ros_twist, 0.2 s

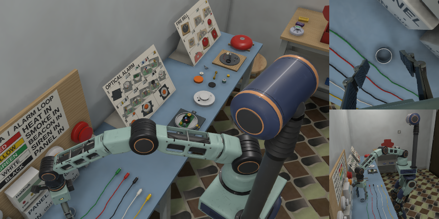R 530 451 855, 0 0 -100, 88 -47 0, 81. Base. Camera -160 681 2046, 44 -55 -71, -78 -62 -1

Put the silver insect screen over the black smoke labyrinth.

twist: {linear: {x: 0.003, y: 0.004, z: -0.037}, angular: {x: -0.01, y: 0.01, z: 0.00}}
gripper: {position: 0.062}
cmd_vel: {linear: {x: 0.000, y: 0.000}, angular: {z: 0.00}}
